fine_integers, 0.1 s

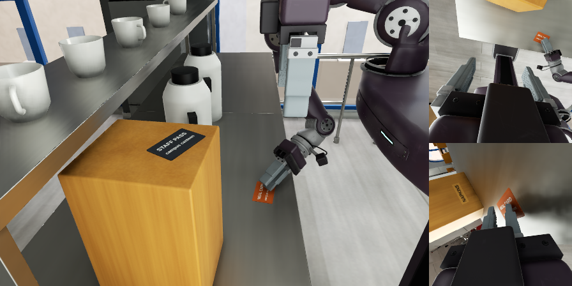R 328 -126 24, 65 55 -53, -40 -34 -85, 21. L 323 135 392, 0 0 -100, 0 -100 0, 94. Camera 376 530 546, 12 -85 -52, -99 -12 -4
32807,-12581,2435,-19707,9159,-5097,2081,32308,13524,39246,31404,-13,-31,9400

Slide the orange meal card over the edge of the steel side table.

29978,-13524,2187,-19854,9226,-4968,2226,32300,13479,39260,31417,-14,-10,9400
